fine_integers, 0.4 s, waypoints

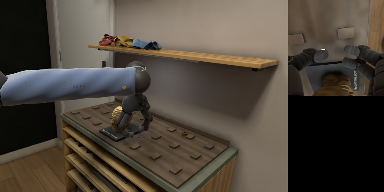R 858 -544 48, 1 0 -100, -90 43 -1, 30, tips 0 -27 158, 15 26 160, -15 25 160. Base. Camera 196 -954 441, 84 47 -28, 50 -86 4
85750,-54377,4843,-16704,26488,-136,3016,0,-2724,15849,1517,2556,15994,-1517,2528,15993,0,0,0

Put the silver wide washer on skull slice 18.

87167,-54751,4902,-17730,25730,-41,2994,0,-2716,15873,1517,2565,15968,-1517,2530,15969,-1,3,2
